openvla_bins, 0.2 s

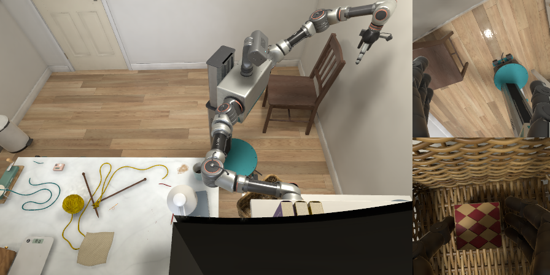R 395 446 1009, 31 80 52, -80 51 -32, 63, tips 0 -42 145, 23 39 147, 0 38 147, -23 39 146. L 876 -473 1338, 6 59 81, -53 70 -47, 126, tips 0 76 145, 23 -74 147, 0 -74 147, -23 -74 147. Base. Camera 1335, -6 -59 -81

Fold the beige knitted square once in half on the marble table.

128 128 128 128 128 128 134 128 128 128 128 128 128 128 128 128 128 127 128 128 128 128 128 128 128 255 128 128 128 128 128 128 128 128 128 128 128 128 128 128 128
